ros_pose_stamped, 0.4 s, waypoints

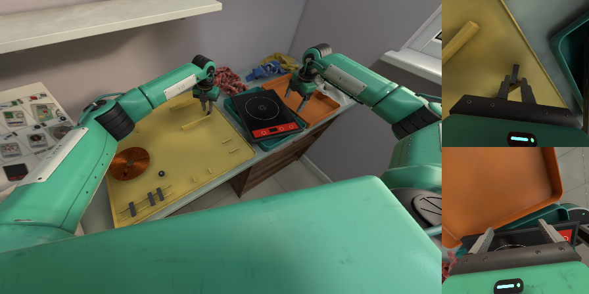R 619 -470 885, 0 0 -100, -100 -7 0, 100. L 693 -62 850, 1 0 -100, -45 -89 0, 24. Base. Camera 125 -17 1360, 54 -11 -83, -20 -98 0
right_pose: {position: {x: 0.6186, y: -0.4699, z: 0.8848}, orientation: {x: -0.731, y: 0.682, z: 0.001, w: 0.002}}
right_gripper: {position: 0.1000}
left_pose: {position: {x: 0.6932, y: -0.0618, z: 0.8501}, orientation: {x: -0.973, y: 0.230, z: -0.005, w: 0.000}}
left_gripper: {position: 0.0237}
base: {forward: 0.0000, left: 0.0000, turn_left: 0.000}

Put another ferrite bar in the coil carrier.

right_pose: {position: {x: 0.6187, y: -0.4698, z: 0.8849}, orientation: {x: -0.731, y: 0.682, z: 0.001, w: 0.002}}
left_pose: {position: {x: 0.6938, y: -0.0609, z: 0.8197}, orientation: {x: -0.974, y: 0.225, z: -0.004, w: 0.001}}
base: {forward: -0.0001, left: 0.0001, turn_left: 0.000}
